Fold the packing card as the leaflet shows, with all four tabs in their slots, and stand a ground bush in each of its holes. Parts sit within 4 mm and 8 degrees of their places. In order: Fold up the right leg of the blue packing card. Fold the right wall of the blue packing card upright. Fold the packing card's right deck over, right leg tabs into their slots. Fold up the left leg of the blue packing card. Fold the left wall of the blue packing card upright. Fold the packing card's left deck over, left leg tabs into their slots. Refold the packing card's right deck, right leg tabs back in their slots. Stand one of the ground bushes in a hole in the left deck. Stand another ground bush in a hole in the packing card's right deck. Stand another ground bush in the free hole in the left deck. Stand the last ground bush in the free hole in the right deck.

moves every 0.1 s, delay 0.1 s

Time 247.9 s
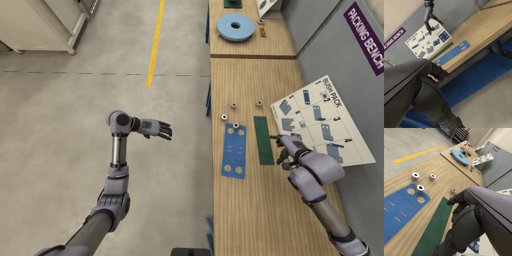C568 R597657295500600500501500600076t515488623i526605625m505553600r488552604l469561606e624618193 L461675312518598500402518501096t515512623i526395624m505394625r484394622l460398603e434644237 E502569

Ri500501500m500497492r500499484
Rm500500495r500501494l500501492
Rm500500496l500500497 Lt501499500i500499500
Lt524485503i501491496m500495499r500499500
Lt552455494i502480490m500483497r499490497l499497498
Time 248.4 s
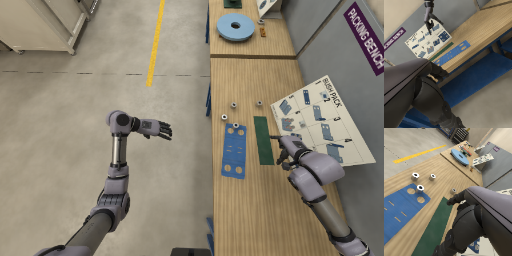C568 R597657295500600500501500600072t515488623i526605624m505544575r489540567l473538561e624618193 L461675312518598500402518501096t515512623i526394624m505394625r484394622l460398603e434644237 E502569

Lt559426475i504465475m500470490r498479491l499494496
Lt531410456i504468474m500462481r497474486l497486489
Lt495424457i502480482m500475486r497474481l496480482
Li501492491m500486489r498483486l497485486
Lt482481490m500494494r499494495l499494494
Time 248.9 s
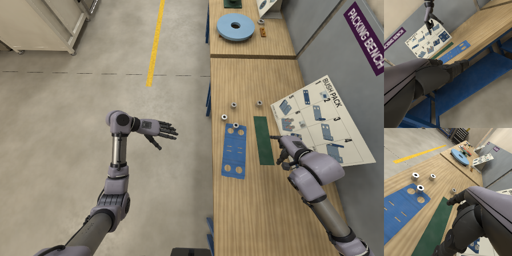C568 R597657295500600500501500600072t515488623i526605625m505544574r489540567l473538560e624618193 L461675312518598500402518501045t576417586i530361602m505354609r481367608l458386595e434644237 E502569

Lt491497502i499504504m500510507r500504504l500499499
Lt492507510i498515512m500562520r504540521l503513511
Lt487515516i498519514m500604493r508588505l511550517
Lt478520514i498519512m500594451r508597461l517580493
Lt481515509i499512506r504563440l514570458
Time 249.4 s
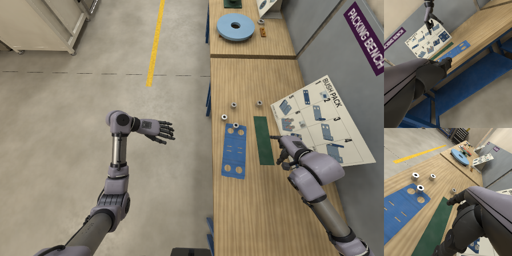C568 R597657295500600500501500600072t515488623i526605625m505544574r489540567l473538560e624618193 L461675312517598500402517501000t554405586i528375614m505410625r484399621l460395600e434644237 E502569

Lt486509503r501520453
Lt494505501i500501500
Lt497502500i500500499m500499494r500499494
R498502503t500502501i500498501 Lt499501499i500500499m500499495r500499495l500499495
R493508513t500506501i499494501 Lt500500501i500497498
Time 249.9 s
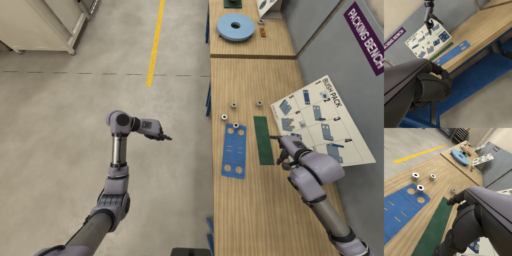C568 R597657295500600500501500600072t515488623i526605625m505544574r489540567l473538560e624618193 L461675312518598500402518501000t533422594i526392623m505461568r489464562l474465558e434644237 E502569

R486514523t500509501i499491501 Li500496498
R481517529t500511501i499490500 Lt500500501
R479519533t500511501i499490500
R478521535i499490500
R476523538t500504499i499495500
